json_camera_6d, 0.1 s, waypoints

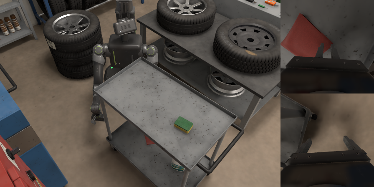R -339 264 2106, 11 68 73, -97 -8 22, 110. L 47 311 2107, -7 74 66, -77 -47 44, 23. Camera 2001, -3 -66 -76
{"right": {"position": [-0.339, 0.264, 2.106], "rotation": [-0.211, 0.730, -0.650, -0.971, -0.083, 0.222], "gripper": 0.110}, "left": {"position": [0.047, 0.311, 2.107], "rotation": [-0.637, 0.478, -0.605, -0.768, -0.467, 0.439], "gripper": 0.023}}

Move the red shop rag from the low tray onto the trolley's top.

{"right": {"position": [-0.338, 0.263, 2.105], "rotation": [-0.211, 0.730, -0.650, -0.971, -0.083, 0.222], "gripper": 0.110}, "left": {"position": [0.046, 0.314, 2.110], "rotation": [-0.633, 0.481, -0.606, -0.771, -0.464, 0.437], "gripper": 0.023}}
